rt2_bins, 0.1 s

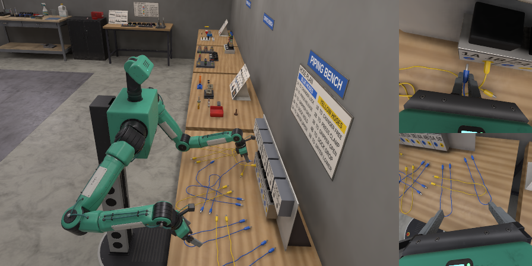R 383 -557 216, 55 27 -79, 44 -90 0, 110. L 727 206 68, 42 0 -91, -1 -100 0, 13. Base. Camera 387 -1402 1184, 1 87 -50, 100 1 3

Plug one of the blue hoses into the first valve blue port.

0 128 128 128 128 128 128 0 129 128 128 128 128 128 255 128 128 128
